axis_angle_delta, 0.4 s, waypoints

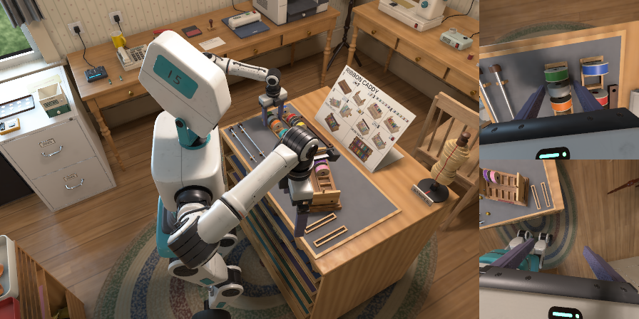R 326 -296 416, 0 0 -100, 0 -100 0, 128. L 406 468 45, 0 1 -100, 93 37 1, 74. Base. Camera 174 -797 1212, 3 66 -75, 99 -11 -6

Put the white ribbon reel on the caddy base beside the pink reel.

right position: 0.0 0.0 0.0
left position: -0.1 0.0 0.0; rotation: -0.58 -0.63 0.52 0.1; gripper: 4.4
base: 0.0 0.0 0.0
